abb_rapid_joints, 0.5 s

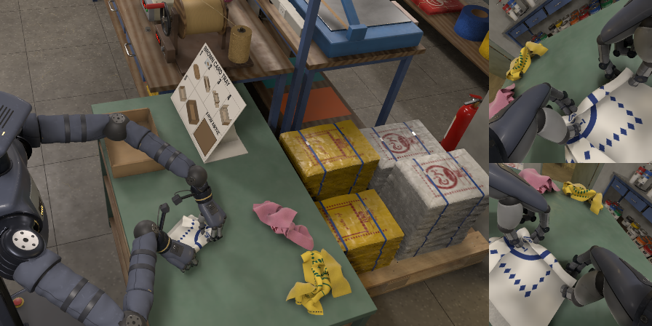R joints 62 47 -81 120 30 -88 113, 516 -172 857, 12 21 -97, 81 -58 -3, 16, tips 16 30 124, 24 60 126, 6 62 125, -10 40 66, -21 39 60. L joints 83 3 -101 53 106 -44 -19, 620 -101 857, -9 0 -100, -45 89 4, 20, tips 15 -28 124, 24 -62 125, 7 -64 125, -10 -40 66, -21 -39 60. Torso joints 667. Base. Camera 226 -1037 2270, 33 62 -72, 93 -36 11
T_ROB_R: MoveAbsJ [62.3,46.9,-81.5,119.7,30.0,-88.3,113.3], vmax, fine, tool0;
T_ROB_R: g_MoveTo 15.6;
T_ROB_R: Set_thumb [15.5,30.4,123.9];
T_ROB_R: Set_index [23.8,60.1,125.6];
T_ROB_R: Set_middle [6.3,62.0,124.7];
T_ROB_R: Set_ring [-9.6,40.0,66.3];
T_ROB_R: Set_little [-21.2,38.9,59.8];
T_ROB_L: MoveAbsJ [82.9,2.7,-100.6,52.9,106.3,-44.4,-18.6], vmax, fine, tool0;
T_ROB_L: g_MoveTo 20.2;
T_ROB_L: Set_thumb [15.4,-28.1,124.3];
T_ROB_L: Set_index [23.6,-62.5,125.2];
T_ROB_L: Set_middle [6.6,-64.0,125.3];
T_ROB_L: Set_ring [-10.0,-40.2,66.1];
T_ROB_L: Set_little [-21.0,-39.4,59.6];
Set_torso [667.5];
Set_base [0.0,0.0,0.0];

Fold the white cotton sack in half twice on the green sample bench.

T_ROB_R: MoveAbsJ [61.9,46.6,-81.7,120.0,29.7,-88.7,113.7], vmax, fine, tool0;
T_ROB_R: g_MoveTo 0.0;
T_ROB_R: Set_thumb [14.8,38.5,123.8];
T_ROB_R: Set_index [23.4,49.6,125.1];
T_ROB_R: Set_middle [6.3,53.0,124.6];
T_ROB_R: Set_ring [-9.7,40.8,65.8];
T_ROB_R: Set_little [-21.0,38.9,60.1];
T_ROB_L: MoveAbsJ [82.9,3.4,-100.7,53.9,106.1,-44.3,-18.3], vmax, fine, tool0;
T_ROB_L: g_MoveTo 0.0;
T_ROB_L: Set_thumb [15.3,-35.8,124.5];
T_ROB_L: Set_index [23.8,-52.8,125.6];
T_ROB_L: Set_middle [6.8,-53.6,125.0];
T_ROB_L: Set_ring [-10.0,-40.2,66.8];
T_ROB_L: Set_little [-20.7,-39.5,59.6];
